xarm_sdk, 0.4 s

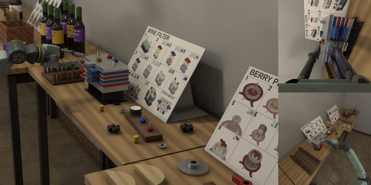R 683 -175 168, 86 45 -23, -14 -21 -97, 26. Base. Camera 876 -1866 655, 3 94 -34, 100 -2 3
arm.set_servo_cartesian([682.8, -175.0, 168.0, -103.2, -6.7, -60.9])
arm.set_gripper_position(185)
base.move(0.0, 0.0, 0.0)

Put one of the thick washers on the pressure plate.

arm.set_servo_cartesian([691.8, -187.6, 189.5, -140.0, -23.7, -36.7])
arm.set_gripper_position(305)
base.move(0.1, -0.1, 0.0)
